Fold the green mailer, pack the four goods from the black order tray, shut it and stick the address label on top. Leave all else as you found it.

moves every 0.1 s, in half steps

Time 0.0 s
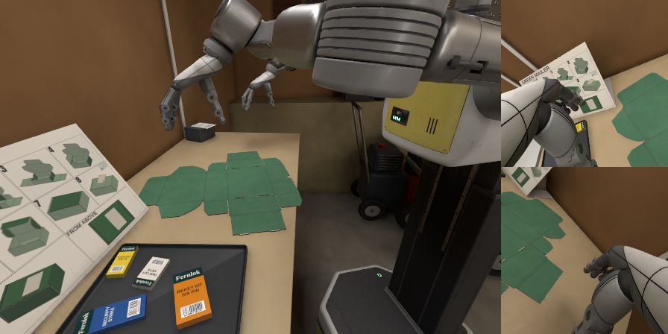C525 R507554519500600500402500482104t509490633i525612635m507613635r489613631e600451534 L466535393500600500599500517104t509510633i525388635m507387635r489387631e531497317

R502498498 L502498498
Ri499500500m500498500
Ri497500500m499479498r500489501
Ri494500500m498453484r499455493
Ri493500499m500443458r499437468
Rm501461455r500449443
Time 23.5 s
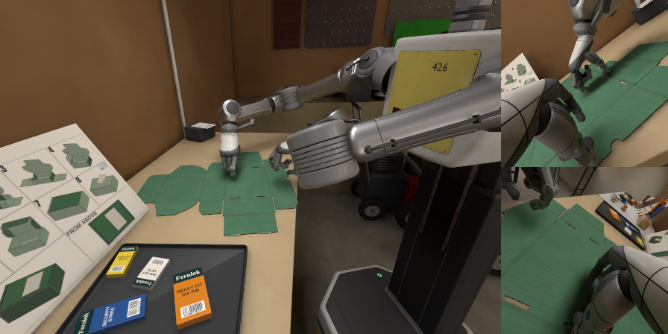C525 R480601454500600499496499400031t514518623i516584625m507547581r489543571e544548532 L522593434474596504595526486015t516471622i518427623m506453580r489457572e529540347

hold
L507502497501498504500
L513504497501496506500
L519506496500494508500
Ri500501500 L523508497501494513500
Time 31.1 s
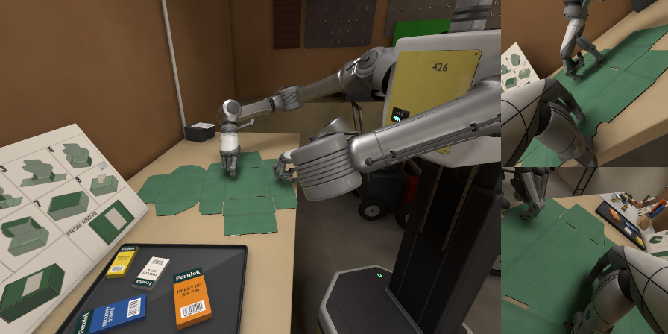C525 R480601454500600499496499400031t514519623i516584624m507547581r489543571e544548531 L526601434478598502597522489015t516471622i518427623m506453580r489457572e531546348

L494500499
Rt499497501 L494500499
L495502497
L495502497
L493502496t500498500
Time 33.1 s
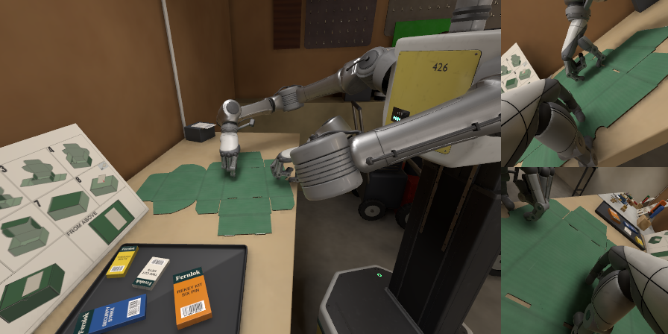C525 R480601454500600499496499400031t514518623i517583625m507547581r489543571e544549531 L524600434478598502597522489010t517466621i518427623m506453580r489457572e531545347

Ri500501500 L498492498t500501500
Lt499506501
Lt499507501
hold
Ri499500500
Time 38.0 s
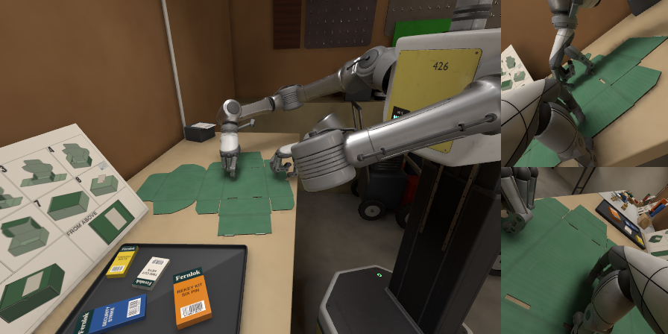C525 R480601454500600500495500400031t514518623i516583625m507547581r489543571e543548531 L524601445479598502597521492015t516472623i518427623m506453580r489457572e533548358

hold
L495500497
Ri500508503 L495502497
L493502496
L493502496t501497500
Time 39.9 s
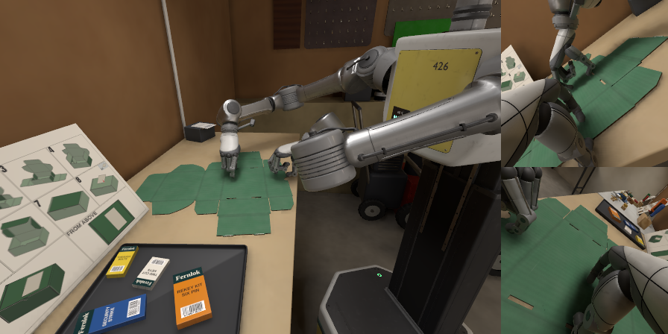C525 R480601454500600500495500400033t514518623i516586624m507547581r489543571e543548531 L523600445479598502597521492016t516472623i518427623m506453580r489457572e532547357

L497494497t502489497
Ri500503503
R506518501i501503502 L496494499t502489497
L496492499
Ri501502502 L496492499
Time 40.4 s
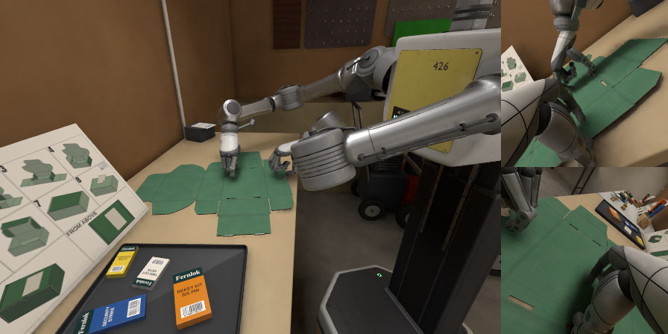C525 R480601453499600500495500400032t514518623i516586624m507547581r489543571e543548531 L523599445479598502597521492015t516472623i518427623m506453580r489457572e532547357

L496492499t502489496
Ri501501502 L496492499
L498492500
L496492499
Ri501500502 L496490499t502490497
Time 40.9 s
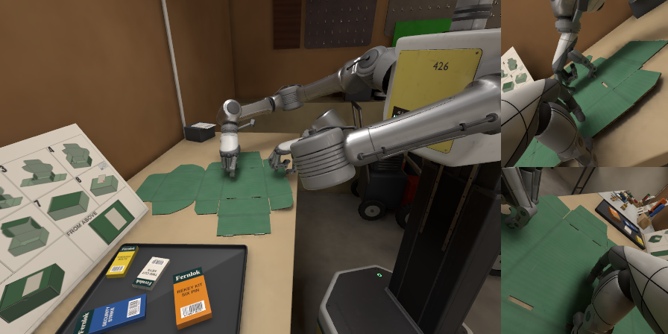C525 R480601453499600500495500400032t514518623i516586624m507547581r489543571e543548531 L523598445479598502597521492014t516470622i518427623m506453580r489457572e532547358

hold
Ri501499502 L498494498
Lt499505502
L500498498t498509503
Ri501498502 Lt498509503
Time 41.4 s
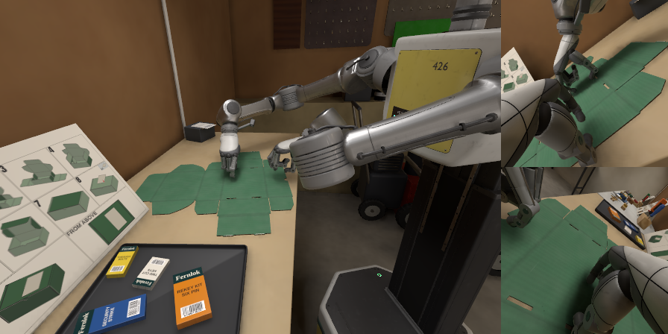C525 R480601453500600500495500400032t514518623i516585624m507547581r489543571e543548531 L523597445479598502597521492010t517467621i518427623m506453580r489457572e532546357

hold
L500498500
hold
Ri502497502
Rt500501500 L502500498
R509516504502498498500 L507500495502502502500
R513516505 L512500490501502504500
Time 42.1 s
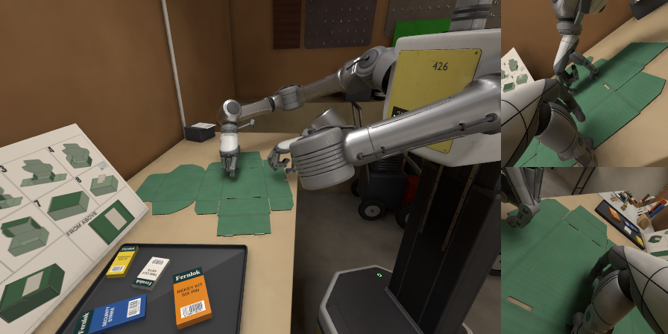C525 R480601453500600499495499400032t514518623i516585625m507547581r489543571e544548531 L523597444478598503597522491015t516471623i518427623m506453580r489457572e532546357

R516514503i501497502 L515498487501504506500
R516514503504498499500i501497502 L518498485501506506500
R518514504502496498500 L520498482503506507500
R518514504 L521500480502506509500
R518514502504496499500 L520500482502506509500
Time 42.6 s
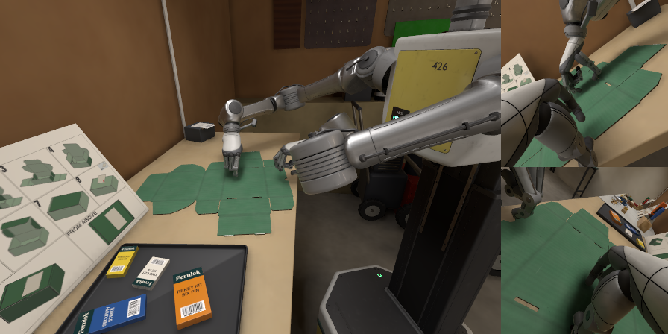C525 R482601454500600498497498400030t514518623i516582625m507547581r489543571e545548533 L527597440472596505595529487015t516471623i518427623m506453580r489457572e532547354

R520514502i501500501 L522500482502506509500
R520514504504496499500t500499500i501501501 L520500482500506508500e496494491
R518514504i501502501 L520498482500508508500
R518514504t500499501i501503502 L523498481502508509500
R518512504504498499500 L523498479502506509500
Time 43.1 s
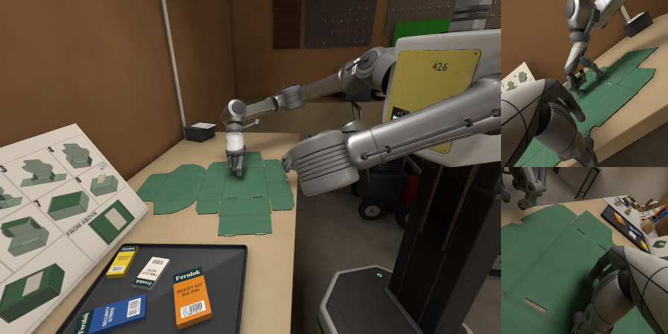C525 R485601454500600499498499400030t514518623i517581624m507547581r489543571e547548534 L532596436464593509591537481015t516471623i518427623m506453580r489457572e531546351

R518512504504496499500i500503502 L521500480502506509500
R516514502502496498500 L520500482502506509500
R516514502i500503501 L521500480500506508500
R518514502502498498500 L521500480500506508500e497494495
R520514502502496498500 L523500481502508509500
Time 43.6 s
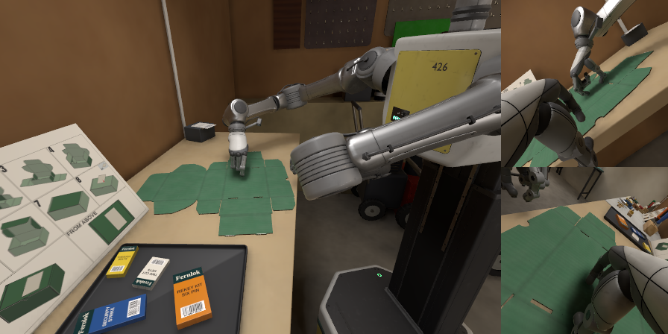C525 R488601455500600499500499400031t514518623i516584624m507547581r489543571e548547536 L538596431457590513586544476015t516471623i518427623m506453580r489457572e531546349

R520514502i501502501 L523498481502508509500
R518514502 L518500484502506509500
R516512502502498498500 L515502487501504506500e507514489
R514512503 L512500490499504504500e509520486
Rt500499501 L510498492501502504500
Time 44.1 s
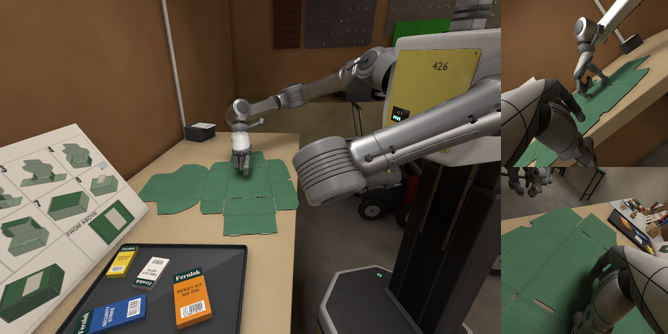C525 R491601455500600499502499400031t514518623i517585624m507547581r489543571e549547537 L542596427452586516582550472015t516471623i518427623m506453580r489457572e532549346

R508514502i500501502 Le504512493
L502500498
Rt500498501i500500502
hold
R508512502
R508506502
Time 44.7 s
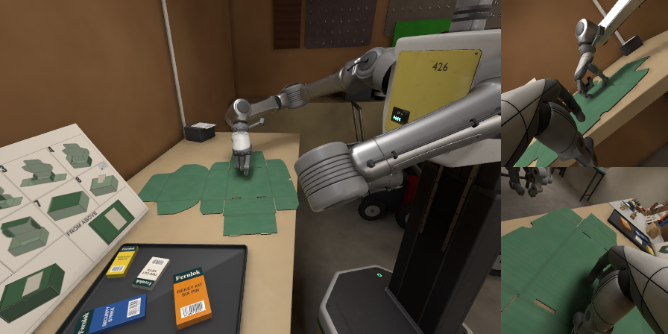C525 R491601455500600499502499400032t514518623i516584625m507547581r489543571e550547537 L542596427451586517581552472015t516471623i518427623m506453580r489457572e533551346

R506498501
R497490497504502501500i501500501
R488482491504504501500t500501500i501499500
R480478487504506501500i500499499 L503498497
R478480487502508498500
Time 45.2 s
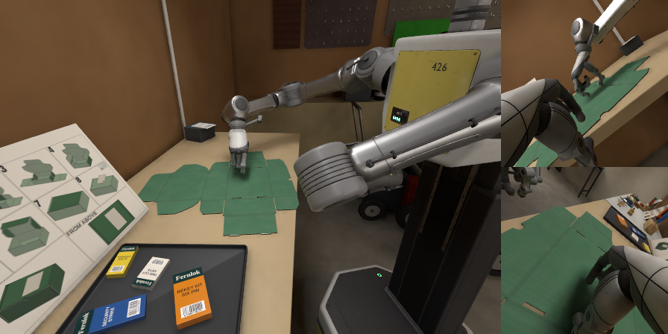C525 R488597454500600501499501400031t514518624i517584625m507547581r489543571e547545536 L542596427451586517581552472015t516471623i518427623m506453580r489457572e533551346

R482486490502506500500t500500499
R491492494502504500500i500500499
R497494497
R500496498
hold
hold
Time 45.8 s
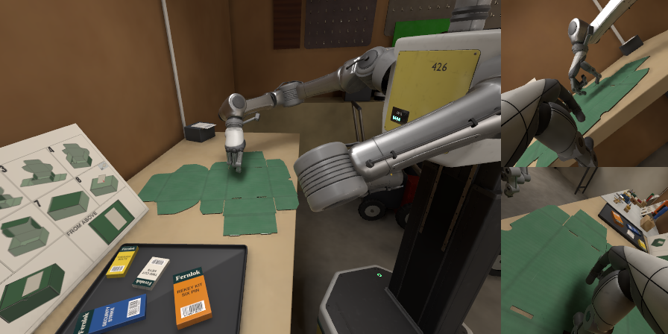C525 R485596453501600502496502400032t514518623i517584624m507547581r489543571e544544534 L542596427451586517581552472015t516471623i518427623m506453580r489457572e533551346

hold
Rt499498503i500504504m500500504r500500501
Rt498491509i502513510m499501521r500498514
Rt496481511i503522510m498523544r499508539
Rt496478506i507520505m500557546r497548556
Rt497483501i506510502m501560529r499567542
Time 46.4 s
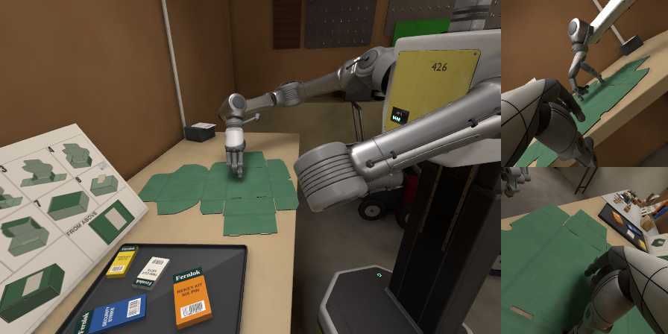C525 R485596453501600502496502400074t510499634i520607635m505572627r488555616e545544534 L542596427451586517581552472015t516471623i518427623m506453580r489457572e533551346

Ri505505500r501556516
Rm501515500r502524500
Rr501509498
Rt500503500i500499500m500499499r500501499
R502502498t501507501i500495501m500494500r500496499
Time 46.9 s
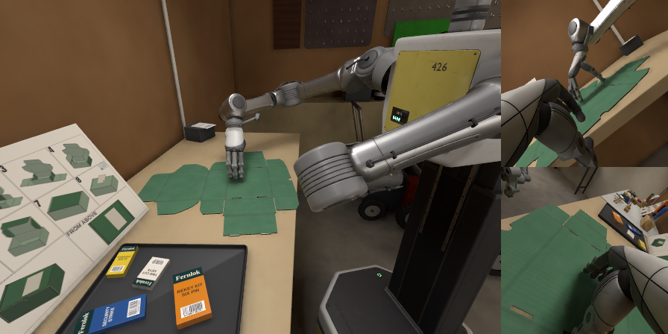C525 R485596453501600502496502400101t509493633i525610635m507610635r489611631e545544534 L542596427451586517581552472015t516471623i518427623m506453580r489457572e533551346

R504506499t501509500i500492500m500491500r500492500
R502508498t502510500i500490500m500490500r500491500
R502510498t502510500i500490499m500489500r500490500
R502510498t501505500i500496500m500495500r500495500
R502508498t501503500i500496500m500496500r500495500
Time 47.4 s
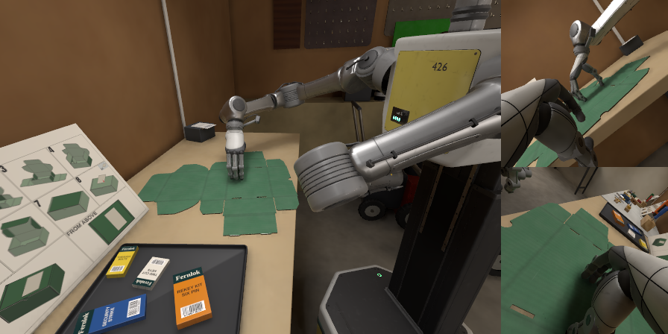C525 R485598452500600502496502400076t511506634i525597635m507598635r489598631e545545534 L542596427451586517581552472015t516471623i518427623m506453580r489457572e533551346

R502510498t500507500i500496500
R502512500t501515500i499492501m500495501
Rt500499500i500498500m500497501
hold
Rm500497501
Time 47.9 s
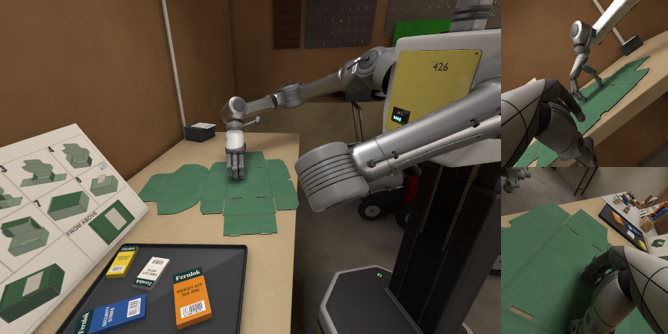C525 R485598452500600500496500400069t512511634i525595635m507597635r489595631e545546534 L543596426451586517581552472015t516471623i518427623m506453580r489457572e533551346

Rt499495500
Rt500499500m500496501
Ri500498500
R502510502
Rm500495502
Ri499498501
Rm499495502
R503510503i500501500
Ri500501500m499494501
R502510502
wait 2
R502510502504502499500m499493501
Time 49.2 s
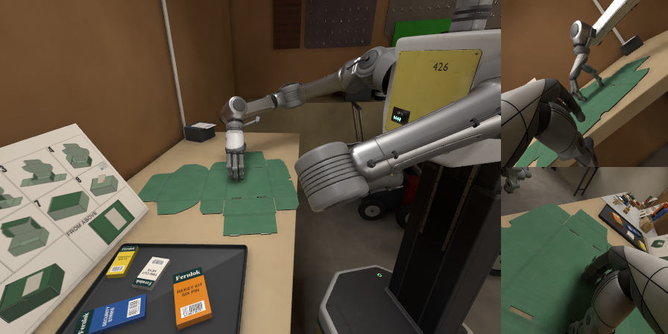C525 R485598452500600500496500400072t511507634i525595636m507596635r489595631e545546534 L542596427451586517581552472015t516471623i518427623m506453580r489457572e533551346

R502510502502502498500
R501510504
R501510504502500498500
R503510505502500498500
R507510504m499493500
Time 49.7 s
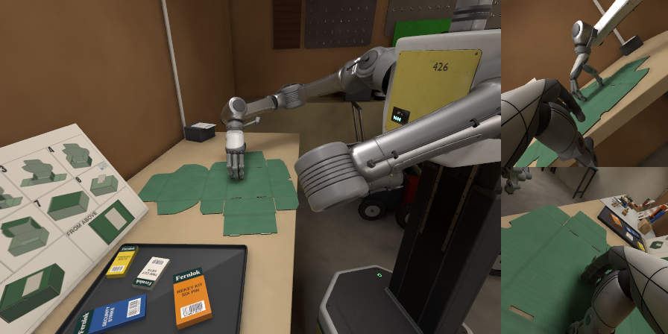C525 R485598452500600498496498400072t511507634i525595636m506596636r489595631e546547534 L542596427451586517581552472015t516471623i518427623m506453580r489457572e533551346

R509510504504500499500m500493500
R513510505504498499500
R516510503
R520510502504496499500
R520510502m501499501
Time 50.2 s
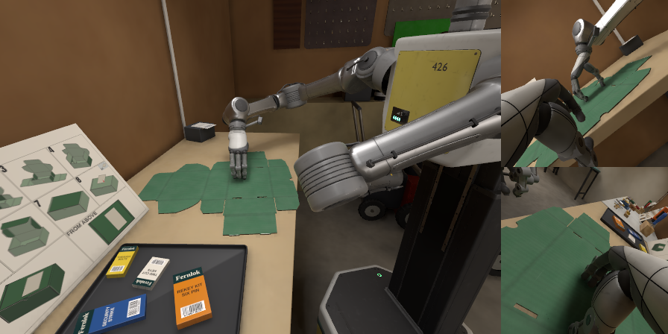C525 R488598453499600498499498400069t511507634i524596636m506589635r489595631e548547535 L542596427451586517581552472015t516471623i518427623m506453580r489457572e533551346

R520510502504496499500m501501501
R520510502i501499499m501503501
R520510502505496497500i501498499m501504501
R520508502m501505501
R518508502502498498500m501506501
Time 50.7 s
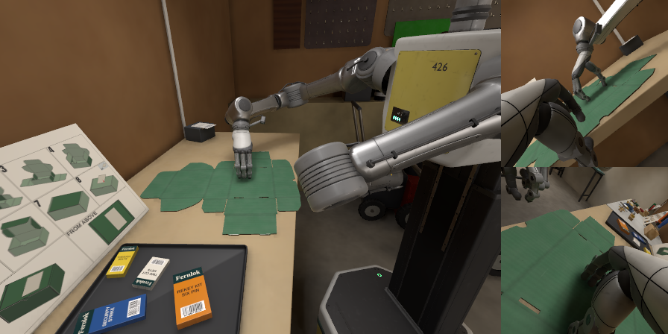C525 R492598453500600498502498400068t512508634i525594635m507591635r489595631e549546537 L542596427451586517581552472015t516471623i518427623m506453580r489457572e533551346

R514510501502498498500i500501500m501506501
R512508501m501506501
R510508500i499501501m501505502
R508510500t500498500m501505502
hold
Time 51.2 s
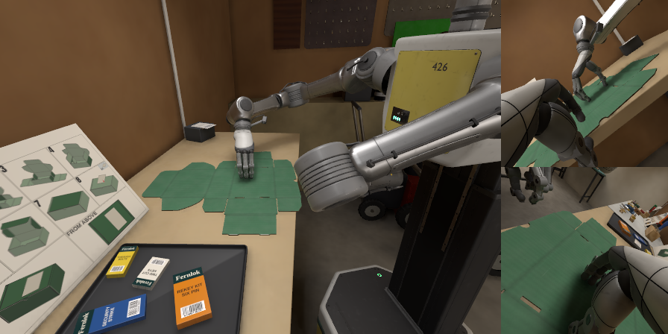C525 R493598453499600498503498400069t512508634i525594636m507594635r489595631e550546538 L542596427451586517581552472015t516471623i518427623m506453580r489457572e533551346

hold
Rm500505501 L496500491e502500484
Rt500497500 L487502483500502500500e504504466
Rm500506502 L481504473e506508446
L477504466500502500500e509510432
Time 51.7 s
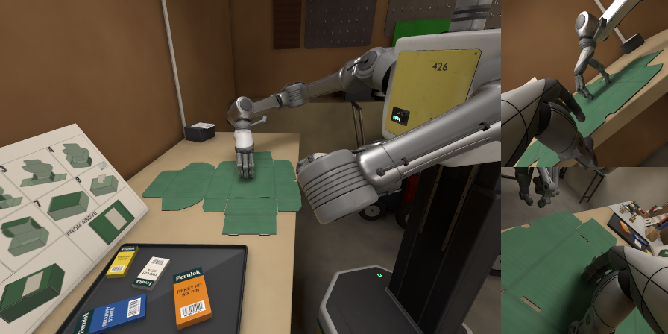C525 R493598453500600498503498400069t512508634i524594636m507594635r489595631e550546538 L539597422452586517581551471015t516471623i518427623m506453580r489457572e534552339

L473504463500502500500e512506427
Rt499497500 L473506463500504500500
Rm500507501 L476512468
Rt499496500i501501499 L481518475
L489518485
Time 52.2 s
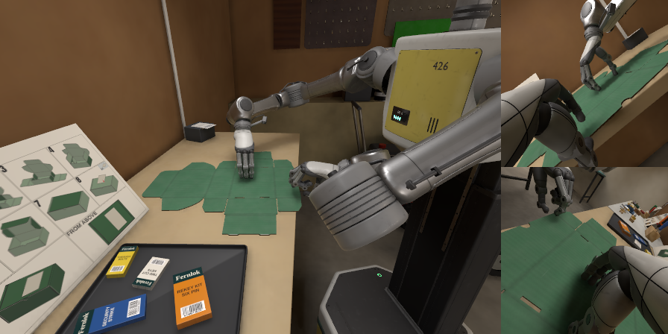C525 R493598453499600498503498400070t512508634i525595635m507593635r489595631e550546538 L533600414452586518580551469015t516471623i518427623m506453580r489457572e536551324

Ri501500500m500508502 L497516493
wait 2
Ri499500500m500509502
Rt499495500
hold
L500500500
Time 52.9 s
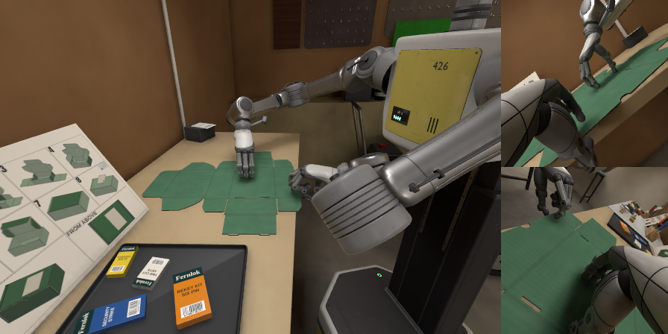C525 R493598453499600498503498400070t512508634i525595635m506593635r489595631e550546538 L532602414452586518580551470015t516471623i518427623m506453580r489457572e537551323

Rm500510501 L498502500
R506510499t499494499 L496504499
L494504499
L494502501
L492500500
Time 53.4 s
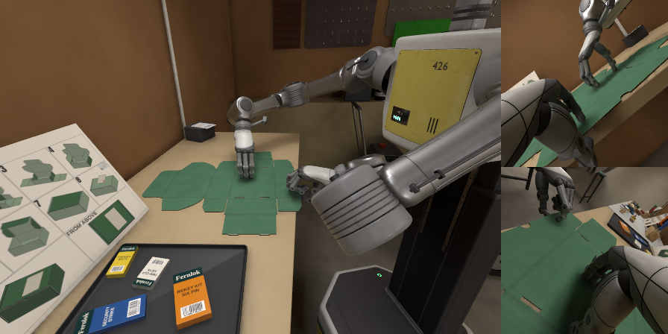C525 R493598453499600498503498400071t512508634i525595635m506595635r489595631e550546538 L531603414452586518580551470015t516471623i518427623m506453580r489457572e537551323

L490500498
L492498498e495488497
L496492499
Rt499494499 L500488500
L500488500
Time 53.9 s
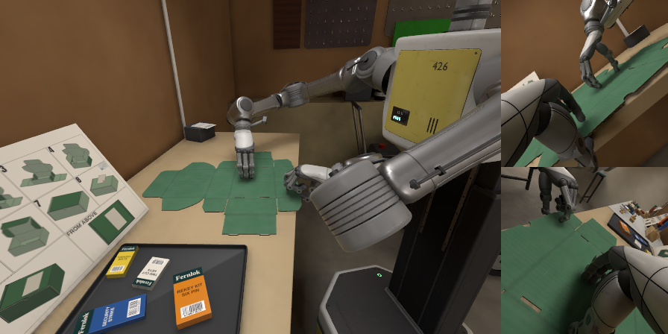C525 R493598453499600498503498400071t512508634i525595635m506595635r489595631e550546538 L529602414452586518580551470016t516472623i518427623m506453580r489457572e536549322

L500488500t500499499
Rt499494500m501509502 L500488500
L498488500t501498499
L496490499
L494490499t501497499
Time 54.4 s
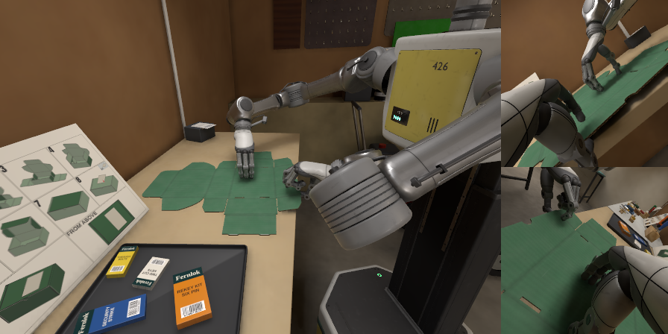C525 R493598453499600498503498400071t512507634i525595635m507595635r489595631e550546538 L528599415452586518580551470017t516474622i518427623m506453580r489457572e535548322

L494492499t501496499
Lt501495499
hold
Lt501494499
hold
Lt501494499
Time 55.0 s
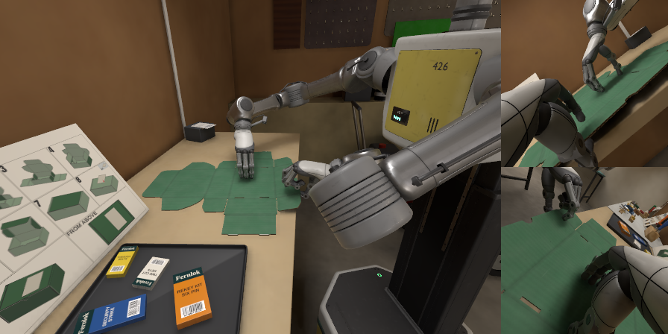C525 R493598453499600498502498400071t512507634i525595635m507595635r489595631e550546538 L527599414452586518580551470016t516472622i518427623m506453580r489457572e535547322

Rm500509501
hold
Lt501494499
hold
R504512501
R504516501
R506518501
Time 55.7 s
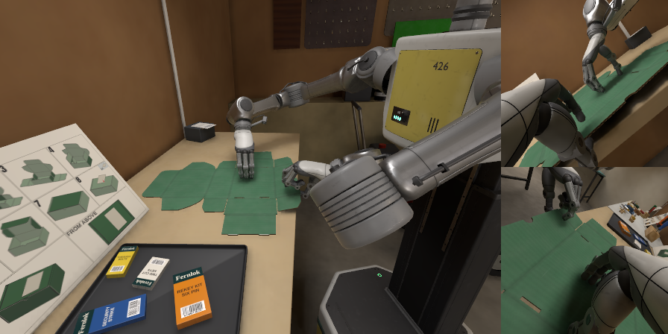C525 R493598453499600498502498400071t512507634i525595635m506595635r489595631e550546538 L527599414452586518580551469014t516471622i518427623m506453580r489457572e535547322

R506520501
hold
Lt501496499
R504522501
hold
Rt499493500m501509502
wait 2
R505522503i501500500
hold
Rt499493499 L500496500
L498494500
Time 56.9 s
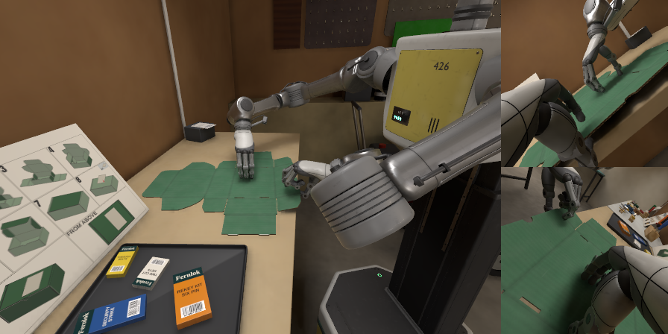C525 R493598453499600498502498400071t511507634i525595635m507595635r489595631e550546538 L527599414452586518580552470014t516471622i518427623m506453580r489457572e535547322

L496490499498502498500t501497498e493482496
Rm500509502 L496486499499502496500
L494484499499502496500
L492484498497500495500t501496499
Ri500499500 L492484498497500493500
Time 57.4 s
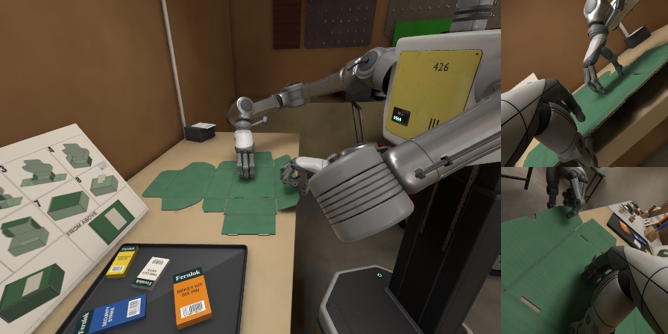C525 R493598453499600497502497400071t512507634i525595635m507595635r489595631e550546538 L526596414455588517582548468015t516472622i518427623m506453580r489457572e534544321

Ri499499501 L492482500497500493500
L492482500497500493500e493472496
L490484500497500493500t501495500
Rm500509502 L488484499497500493500
Rt500501500m500502501 L488486499
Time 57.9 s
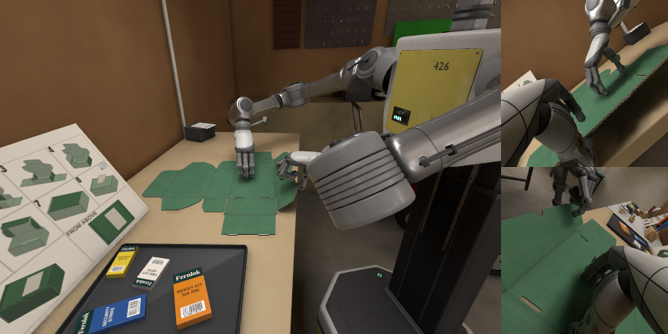C525 R493598453499600497503497400071t512508634i525595636m506595635r489595631e550546538 L524592414460590515584543467016t516472622i518427623m506453580r489457572e532538320

Rt500507500i500497500m500498500 L489488502499500496500
Rt500512500i500495500m500496500 L492490500
Rt500511500 L496494499498500498500
Rt500508500i500496500m500497500 L498496498t501494499
Rt500505500i500497500m500498500
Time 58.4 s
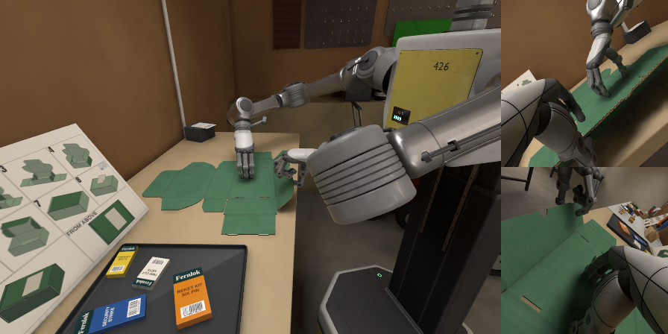C525 R493598453500600497503497400070t512509634i525595635m506595635r489595631e550546538 L522590415462591514585541467015t516471623i518427623m506453580r489457572e532535319

Rt500504500i500498500
Rt500502500 Lt501495498
Rm500499501
Rt500501500i500499500
Lt501496499
Rt500501500 Lt501497499
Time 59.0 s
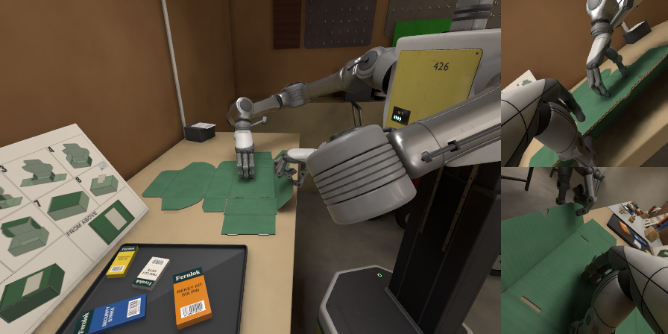C525 R493598453500600497503497400071t512508634i525595635m506595634r489595631e550546538 L522590414462591514585541467014t516470622i518427623m506453580r489457572e532535319

L500500500
L504506499500498500500
L508514500500494500500
Rt500500501 L510518502500490500500t501498500e501524523
L511520507500488502500
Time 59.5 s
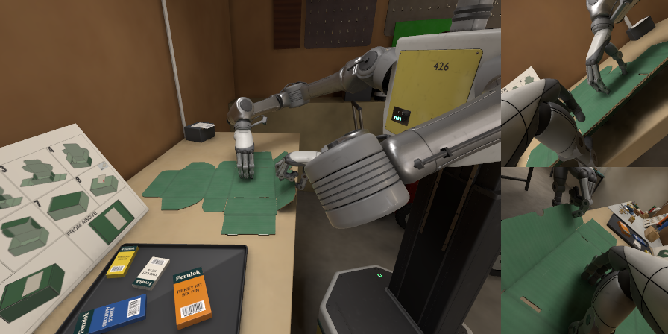C525 R493598453500600497503497400071t512508634i525595635m506595634r489595631e550546538 L524593415461591513586541471014t516470622i518427623m506453580r489457572e532539321

L512520511501484504500
L515518518501482504500
Rt500501500i500498501 L511510525501482504500t500499500
Rt500503500m500499501 L506502530500482502500e503530558
Rt500504500i500497501m500498501 L504500530500482500500
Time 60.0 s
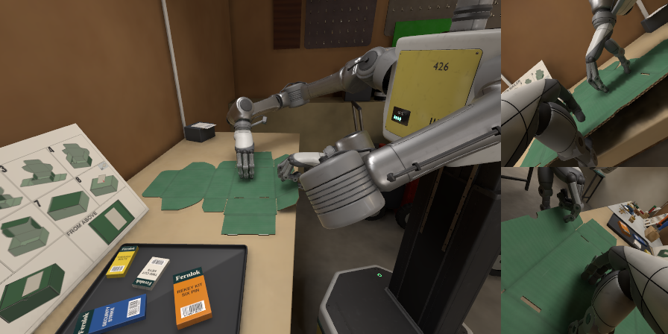C525 R493598453500600497503497400070t512508634i525595635m506595635r489595631e550546538 L526596420457590507589544485013t516470622i518427623m506453580r489457572e533550334

Rt500505500 L503500523500484500500t500500499
Rt500505500i500496500 L502500517500488500500t500501500
Rt500505500 L502498511498492500500
Rt500505500 L501498506
Rt500504500i500497500
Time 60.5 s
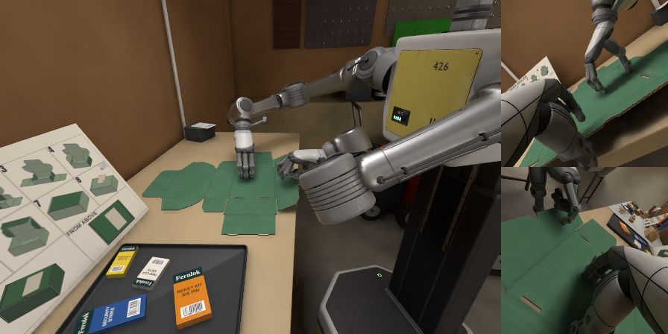C525 R493598453500600497503497400070t512508634i525595635m506595635r489595631e550546538 L526596425457590502590543494015t516471622i518427623m506453580r489457572e535554343

Rt500503500
Rt500502500i500498500m500499501
Rt500501500
L498496502500498500500
Ri500499501 L495490503500498498500
Rt500501500 L493486503501498496500
Ri500499500 L489482502501500496500e492484498
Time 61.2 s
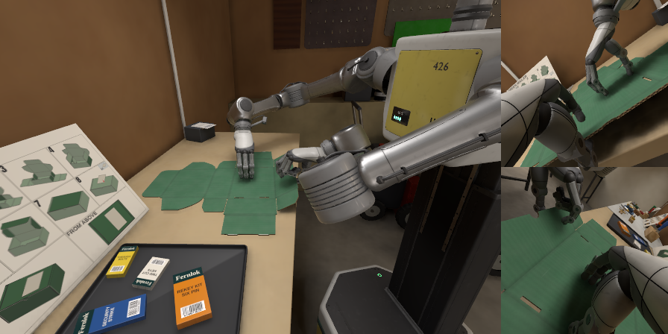C525 R493598453500600497503497400071t512508634i525595635m506595635r489595631e550546538 L525595425458591502590543494016t516472622i518427623m506453580r489457572e535554343

L487480501499500496500
L485478501499500494500
L481478502499500494500t501497499
L480480500499500494500t501496499
L480482500501500494500
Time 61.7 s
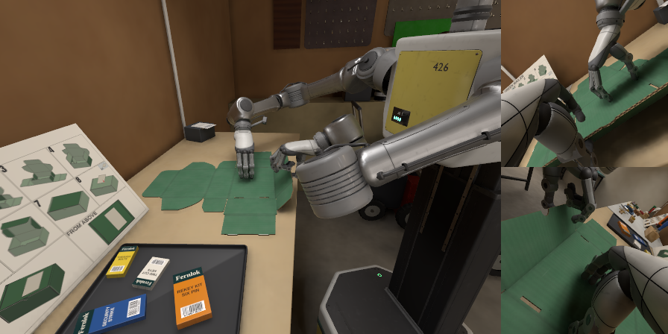C525 R493598453499600497503497400071t512508634i525595635m506595634r489595631e550546538 L521590425463593501593537494018t516474623i518427623m506453580r489457572e533550341

L480484500501500494500t501494498
R506522501 L480488500499500494500
L479488501499500494500t501493498e495482495
L477490501
L475490501501500496500t501493499
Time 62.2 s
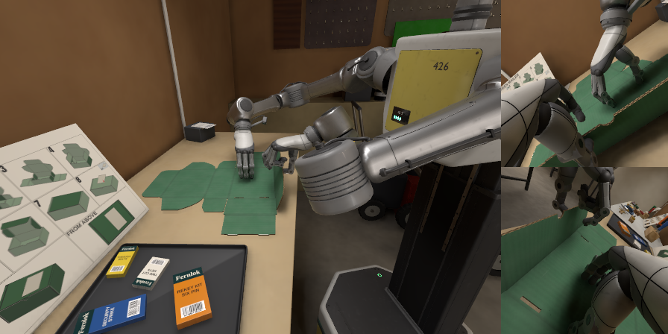C525 R493598453499600497503497400071t512508634i525595635m506595634r489595631e550546538 L515587426468595501594532494016t516473622i518427623m506453580r489457572e532546339

L476492499499500494500
L476494499499500494500
L475498501501498494500t501494498
L473500500501498494500
L473502500499500494500e495488493
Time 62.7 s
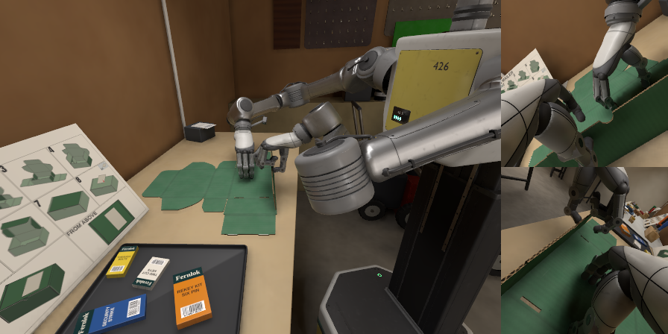C525 R493598453499600497503497400071t512508634i525595635m506595634r489595631e550546538 L509586426473596501596527495015t516471622i518427623m506453580r489457572e531545337

L473502500499500494500t501494499
L476504499
L482506498501500496500
L486506499
L490504500t501496499
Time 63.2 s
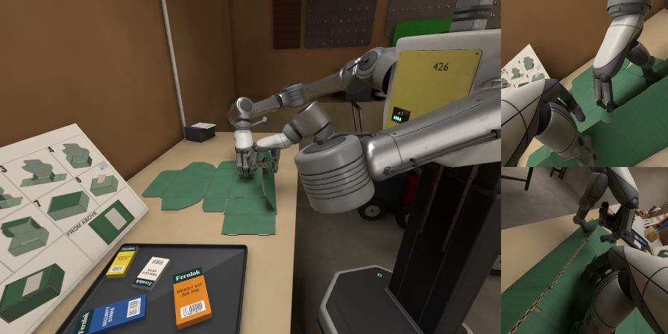C525 R493598453499600497503497400071t512508634i525595635m506595634r489595631e550546538 L504587426478597501597522495013t516470622i518427623m506453580r489457572e531543336

L494502501500500500500t501497499
hold
hold
Lt500498500
hold
Lt500499500
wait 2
L507498497500502502500t500500501
